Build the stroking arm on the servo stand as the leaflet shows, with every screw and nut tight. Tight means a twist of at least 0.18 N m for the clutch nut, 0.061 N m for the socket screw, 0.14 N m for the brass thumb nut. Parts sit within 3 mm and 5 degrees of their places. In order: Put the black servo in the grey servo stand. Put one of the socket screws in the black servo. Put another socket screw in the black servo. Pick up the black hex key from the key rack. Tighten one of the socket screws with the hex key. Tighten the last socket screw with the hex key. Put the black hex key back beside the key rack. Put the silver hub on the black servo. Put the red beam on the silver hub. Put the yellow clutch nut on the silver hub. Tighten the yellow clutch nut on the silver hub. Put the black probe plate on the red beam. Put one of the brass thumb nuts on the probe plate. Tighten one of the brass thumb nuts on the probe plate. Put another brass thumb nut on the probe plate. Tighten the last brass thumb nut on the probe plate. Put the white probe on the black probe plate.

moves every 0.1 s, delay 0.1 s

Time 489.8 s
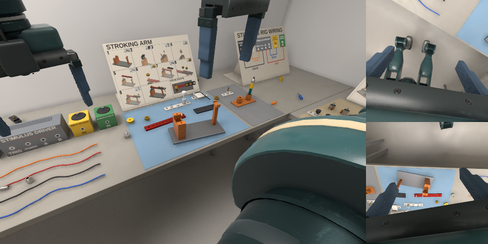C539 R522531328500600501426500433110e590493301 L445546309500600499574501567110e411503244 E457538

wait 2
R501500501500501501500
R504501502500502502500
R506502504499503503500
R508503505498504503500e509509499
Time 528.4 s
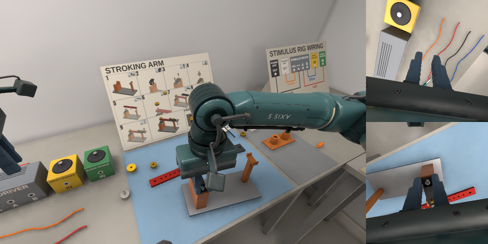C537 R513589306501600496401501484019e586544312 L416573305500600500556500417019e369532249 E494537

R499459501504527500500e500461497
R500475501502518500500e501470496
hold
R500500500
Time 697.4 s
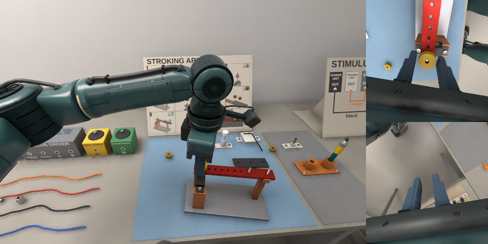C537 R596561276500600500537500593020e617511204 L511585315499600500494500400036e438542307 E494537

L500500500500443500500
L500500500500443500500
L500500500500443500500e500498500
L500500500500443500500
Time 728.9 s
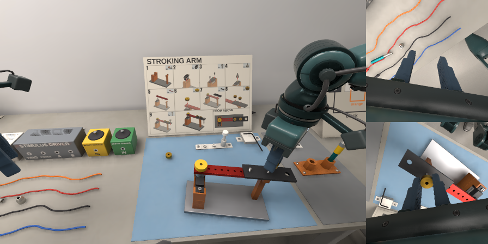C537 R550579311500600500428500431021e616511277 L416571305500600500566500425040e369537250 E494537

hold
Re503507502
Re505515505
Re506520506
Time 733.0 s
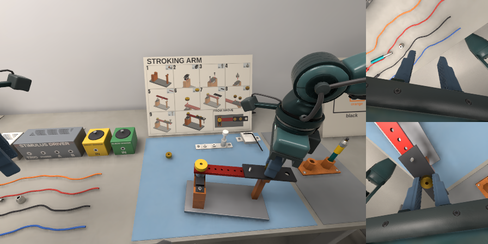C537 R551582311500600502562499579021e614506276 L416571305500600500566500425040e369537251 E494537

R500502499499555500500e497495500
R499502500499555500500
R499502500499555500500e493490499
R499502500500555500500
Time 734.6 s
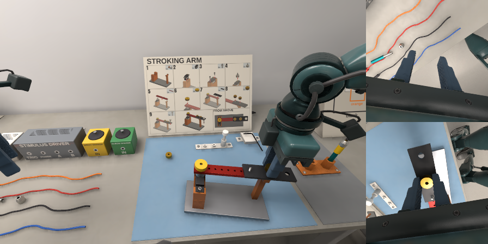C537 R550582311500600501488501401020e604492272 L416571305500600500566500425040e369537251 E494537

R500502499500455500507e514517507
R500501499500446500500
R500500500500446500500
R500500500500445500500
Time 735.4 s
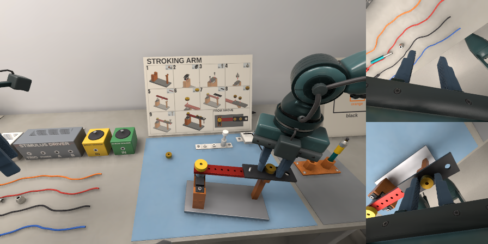C537 R550583311500600501596500473027e613504276 L416571305500600500566500425040e369537251 E494537

R500500500501445500500e508513503
R501500500500445500500
R501500500500446500500
R500500500500446500500
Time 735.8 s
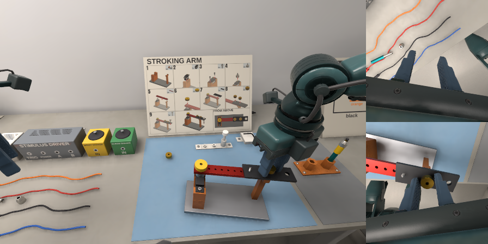C537 R551583311500600501586500551027e615509277 L416571305500600500566500425040e369537251 E494537

R500500500500445500500e504510503
R500501501500445500500
R500501501500446500500
R500500500500445500500
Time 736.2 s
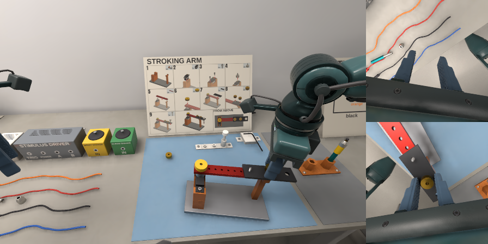C537 R551583311500600501523499597027e616512278 L416571305500600500566500425040e369537251 E494537

R500499500500445500500e504509502
R500500501501445500500
R500501501500446500500
R500500500500446500500
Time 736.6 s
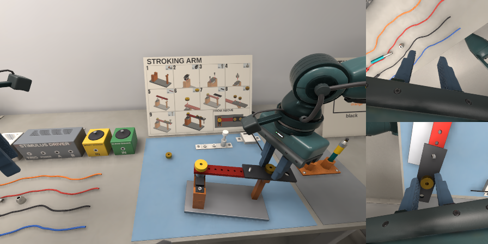C537 R551583311500600501446499584027e618515279 L416571305500600500566500425040e369537251 E494537

R500499500500445500500e502508502
R500500500500445500500
R500501500500446500500
R499500500500446500500
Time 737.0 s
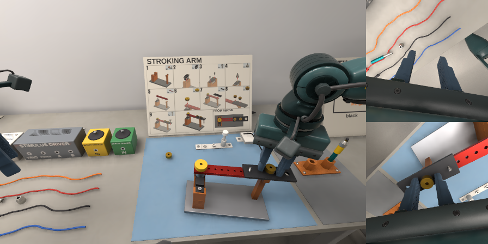C537 R551583311500600501402499520027e618518279 L416571305500600500566500425040e369537251 E494537

R499500500500445500500
R500500500501445500500
R500500500501449500500
R500500500500468500500
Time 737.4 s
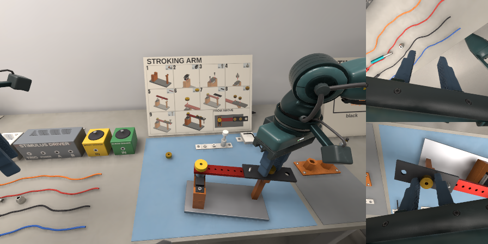C537 R550583311499600501417500444027e619519279 L416571305500600500566500425040e369537251 E494537

R500500500500488499500
hold
R500500500500500500500
hold
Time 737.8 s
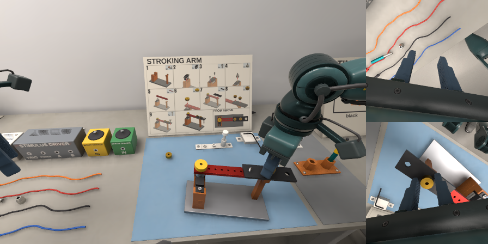C537 R550583311500600501430501429027e618518280 L416571305500600500566500425040e369537251 E494537

hold
R500500500500522500473
R500500500500545500500
R500500500500555500500
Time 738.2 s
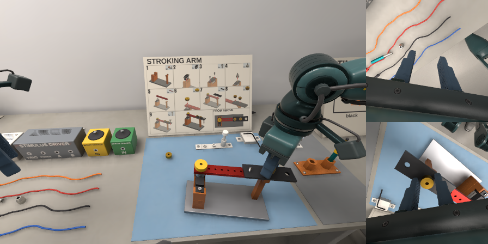C537 R550583311500600501416500445023e618517279 L416571305500600500566500425040e369537251 E494537

R500500500500555500500
R500500500500555500500e500495498
R500500500500555501500
R500500500500555501500
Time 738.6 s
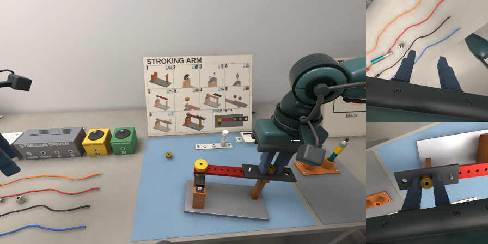C537 R551583311500600501403500522021e617514279 L416571305500600500566500425040e369537251 E494537

R500500500499555500500
R500500500500555501500e498494498
R500500500500555501500
R500500500500555500500
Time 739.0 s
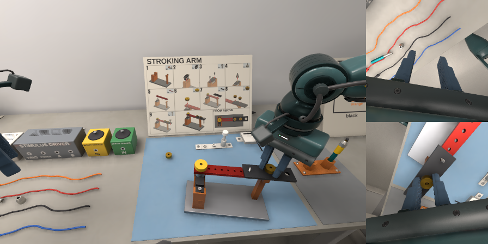C537 R551583311500600501440499580021e616512278 L416571305500600500566500425040e369537251 E494537

R500500500500555500500e497493497
R500500499500555500500
R500500499500555500500
R499500500500555500500e496491498
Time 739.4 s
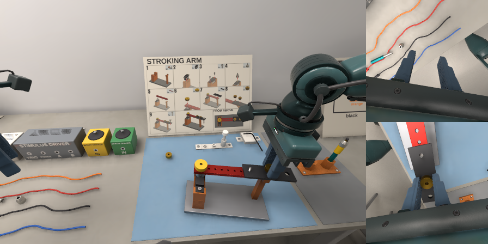C537 R551583311500600501527499596021e614507276 L416571305500600500566500425040e369537251 E494537

R499500500500555500500
R499500500500555501500
R499500500500555501500
R499500500499555500500e493488497
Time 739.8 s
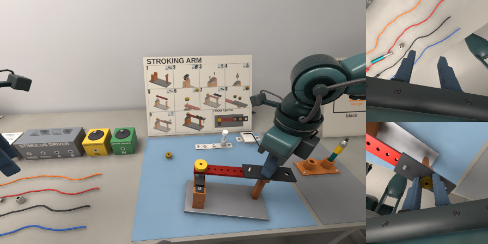C537 R551583311500600501588499547021e612502275 L416571305500600500566500425040e369537251 E494537

R499500500499555500500
R499500500500555500500
R499500500500555500500e493489497
R500500500500555501500e499497498
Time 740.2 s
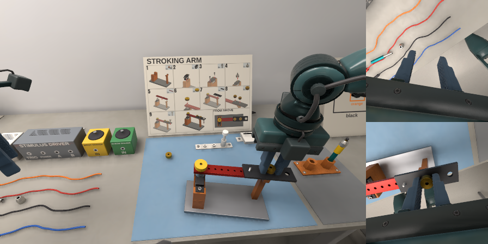C537 R550583311500600501595500469021e608497274 L416571305500600500566500425040e369537251 E494537

R500500500500555501500e501501500
R500500500500555500500e500500501
R500500500500555500500e500501501
R500500500500555500500e499499499
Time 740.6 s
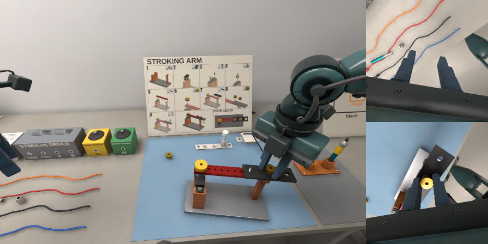C537 R550583311500600501543501410021e608497274 L416571305500600500566500425040e369537251 E494537

R500500500499552500500
R500500500500533501500
R500500500500512500500
hold
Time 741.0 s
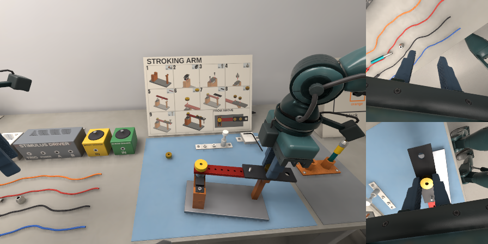C537 R550583311500600501486501401021e606494273 L416571305500600500566500425040e369537251 E494537

R500500500500500500500
R500500500500496500510
R500500500500477500507
R500500500500457500500e512515505
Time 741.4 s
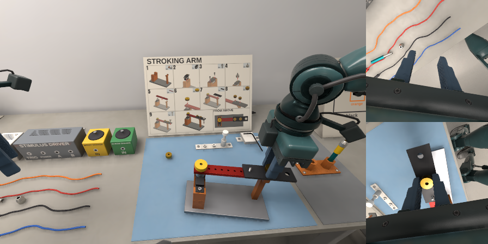C537 R550583311500600501491501400026e607495273 L416571305500600500566500425040e369537251 E494537

R500500500500447500500
R500500500500445500500
R500500500500445500500
R500500499500445500500e509515504
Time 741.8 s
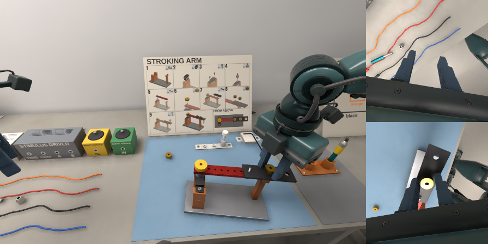C537 R550583311500600501563501422028e611502275 L416571305500600500566500425040e369537251 E494537

R501500500501445500500
R501500500501445500500
R500500500500445500500
R500500500500444500500e506512503
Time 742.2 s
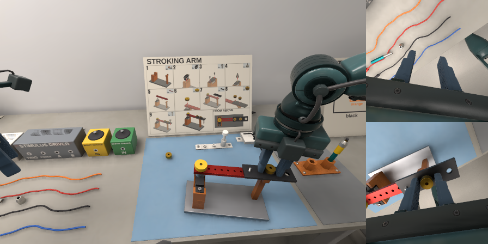C537 R551583311500600501600500492028e614507276 L416571305500600500566500425040e369537251 E494537

R500501500500444500500
R501501500500445500500
R500500500500445500500
R500500500500445500500e505510502
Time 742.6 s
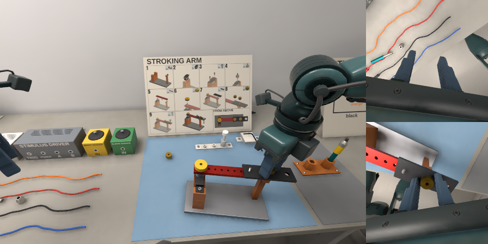C537 R551583311500600501575499567028e616511277 L416571305500600500566500425040e369537251 E494537

R500500501500445500500
R501500501500445500500
R500499501501444500500e503508502
R500500500500445500500
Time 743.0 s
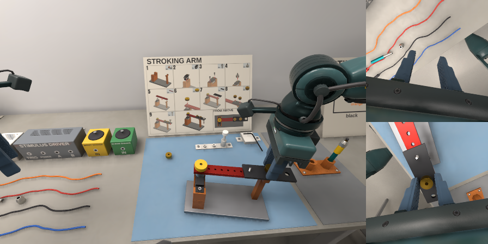C537 R551583311500600501503499600028e617514278 L416571305500600500566500425040e369537251 E494537

R500500500500445500500
R499500500500445500500e502507502
R499500500500445500500
R500501500500445500500
